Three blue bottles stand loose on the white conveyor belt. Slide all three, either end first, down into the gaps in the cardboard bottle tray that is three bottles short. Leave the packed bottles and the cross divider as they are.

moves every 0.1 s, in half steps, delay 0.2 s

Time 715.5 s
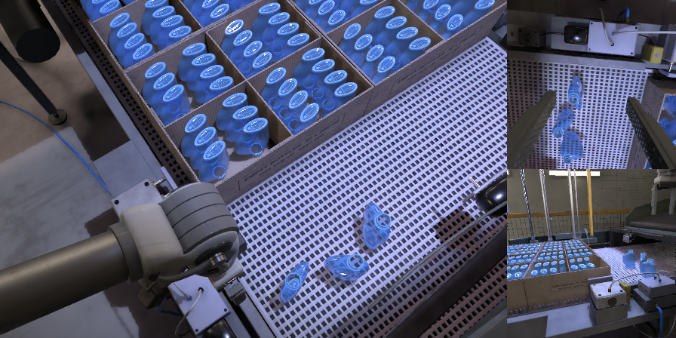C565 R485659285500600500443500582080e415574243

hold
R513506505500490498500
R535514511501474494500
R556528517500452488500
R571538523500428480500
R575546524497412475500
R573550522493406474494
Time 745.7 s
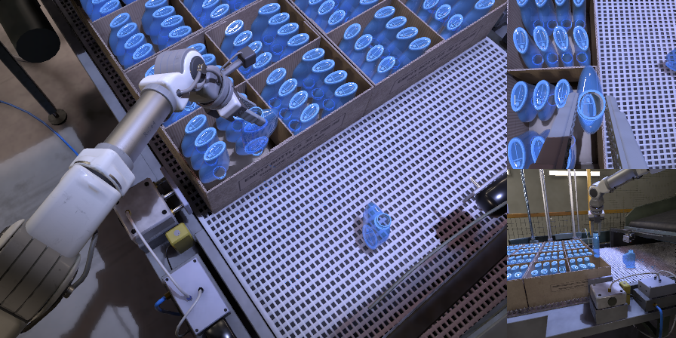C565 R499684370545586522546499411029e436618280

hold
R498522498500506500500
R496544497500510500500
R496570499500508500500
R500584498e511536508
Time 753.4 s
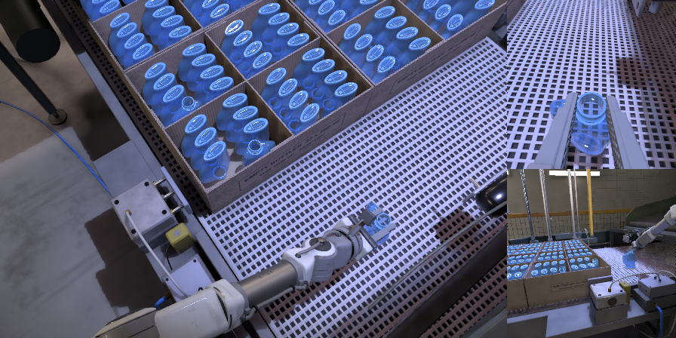C565 R570724324570554547556499417031e458653258

hold
R491476502
R478450506500502500500
R455424512500506500500
R431416522500510500500
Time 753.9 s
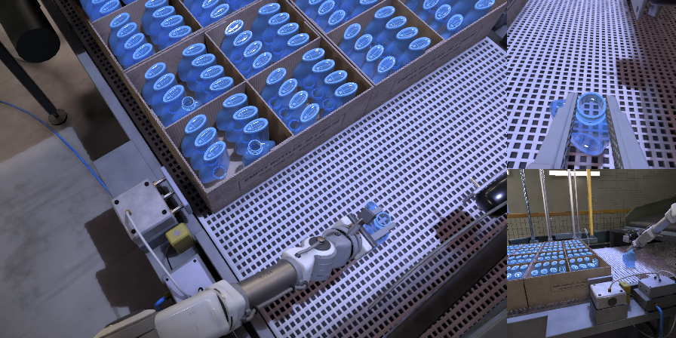C565 R569718324570554546555499417031e459646257

R409414528500522500500
R398428532500532502500
R392438535498540502500
R391444530498546502500
R384452531500550500500
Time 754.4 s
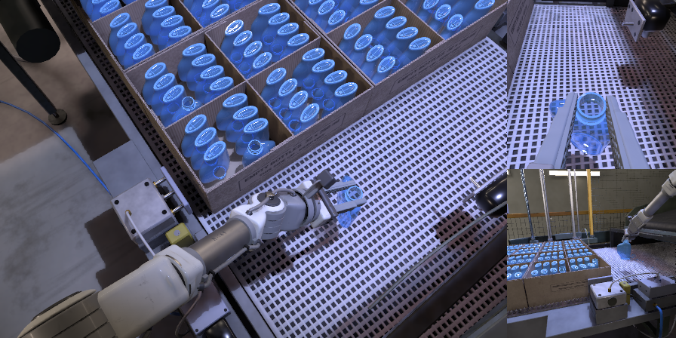C565 R545698333579554530536500407031e447616263

R378454532500552500500
R373458535500552500500
R369462534498552502500e441508564
R367468534500550502500e445524565
R370476533500546500500
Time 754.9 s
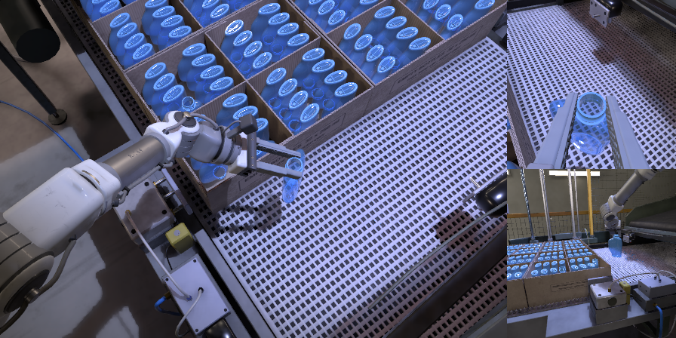C565 R508684343583554489487499401031e429609281

R373486535500540500500
R382494533500534500500
R412504524500524500500
R440508517498514500500
R470506509500508500500
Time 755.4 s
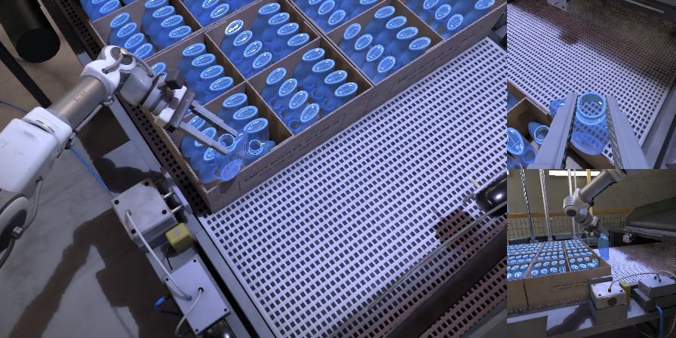C565 R479682352576554465459499409031e415619296

hold
hold
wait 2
R504522501500504500500
R506548503500508500500
R504574503498508500500
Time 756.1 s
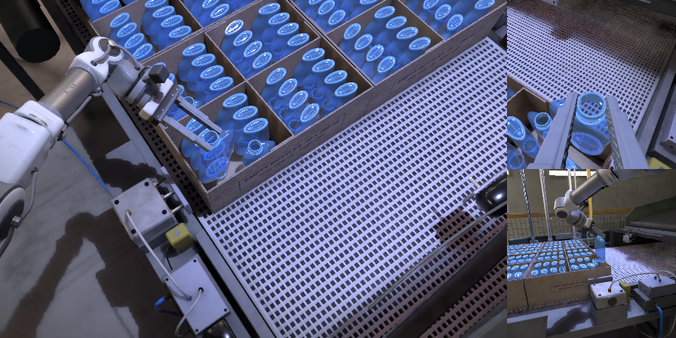C565 R477684353575555463456500410031e413623299

R500588500
R500596500
R500592502
R500582502
R500568500e503552505
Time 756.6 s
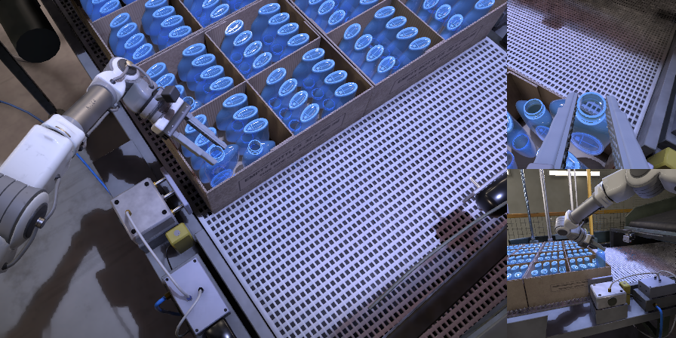C565 R477705353574554459452499412031e412641303

R500548498
R500536498
R498526500
R500522502
R500518500
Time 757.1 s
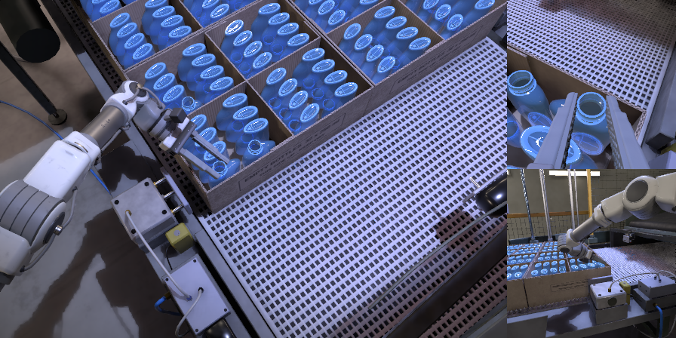C565 R477719353574554459452499412031e412650304

R500514500
R500508500
R500504500500500500515
R500504500502500500503
hold
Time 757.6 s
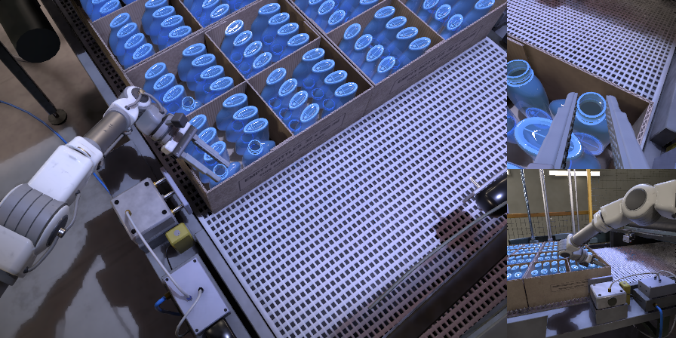C565 R477723353574554460452499412040e412654305

hold
hold
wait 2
R500484500
R500466500498500500504
R500450498
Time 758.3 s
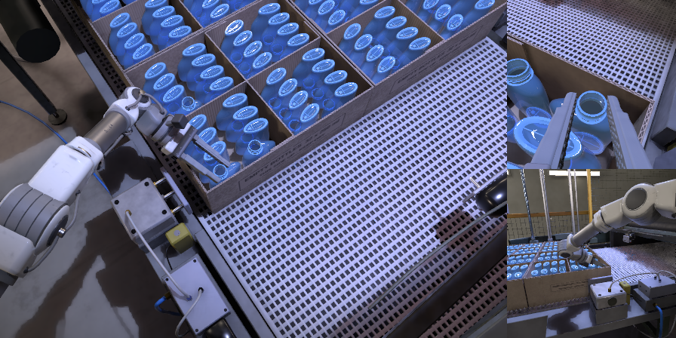C565 R477723353574555460452500412034e412652304

R495442493500500500540
R489426484502500500540
R480416476500500500528
R470418464e508402471
R465432457
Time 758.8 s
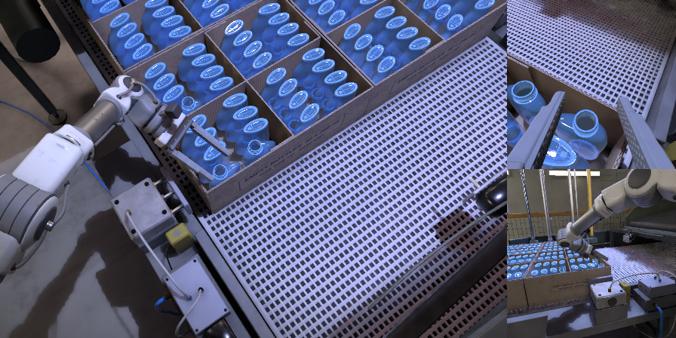C565 R476707351574554460453500412073e414632301

R471452458
R475472469
R487490483
hold
hold
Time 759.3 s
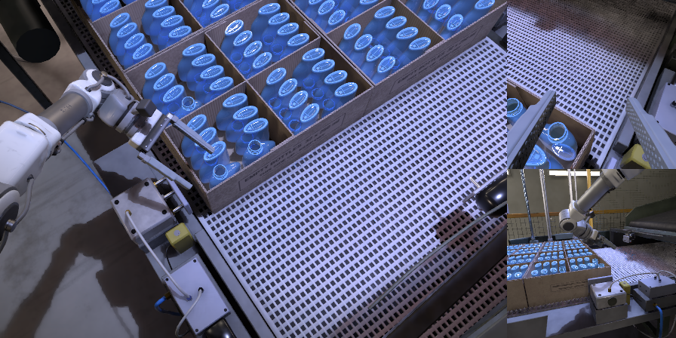C565 R468693341574554460453500412080e414615295

hold
hold
hold
hold
hold
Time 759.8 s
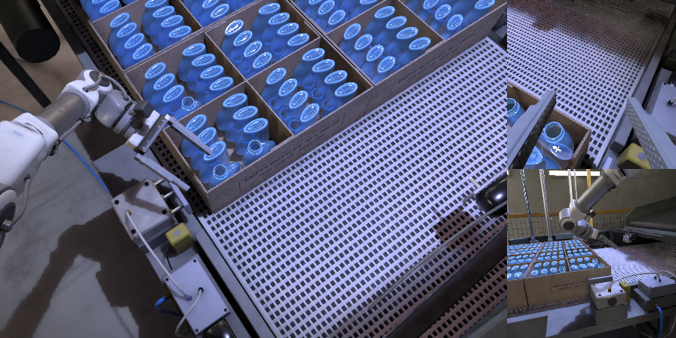C565 R468693341574554460453499412080e414616295

hold
hold
hold
hold
hold
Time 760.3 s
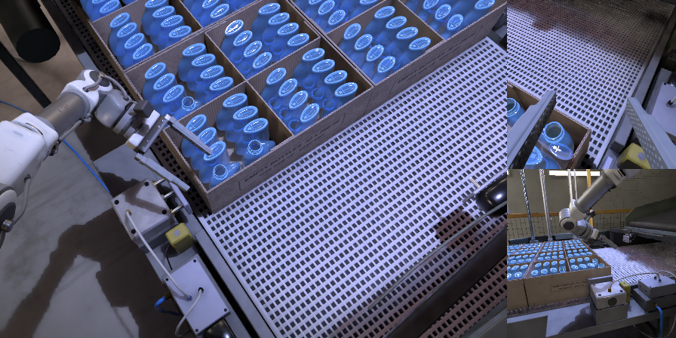C565 R468693341574554460453499412080e414616295

done
